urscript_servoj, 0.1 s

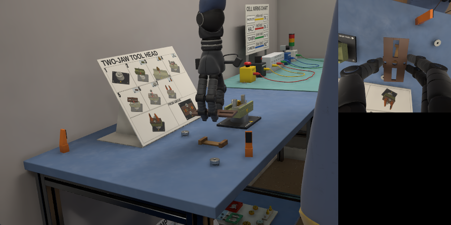R joints 116 28 -113 116 -71 15 54, 667 -77 961, 0 0 -100, -54 84 0, 57, tips 0 -40 176, 15 40 178, -15 40 178. Torso joints 632. Camera -172 577 1233, 83 -50 -25, -53 -85 -7
servoj([2.0179, 0.4905, -1.9757, 2.0322, -1.2335, 0.2670, 0.9412])
rq_move(159)
set_thumb([0.000, -0.040, 0.176])
set_index([0.015, 0.040, 0.178])
set_middle([-0.015, 0.040, 0.178])
set_torso([0.632])

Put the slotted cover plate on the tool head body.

servoj([2.0443, 0.5106, -1.9790, 2.0218, -1.2439, 0.2961, 0.7861])
rq_move(184)
set_thumb([0.000, -0.030, 0.174])
set_index([0.015, 0.031, 0.177])
set_middle([-0.015, 0.031, 0.177])
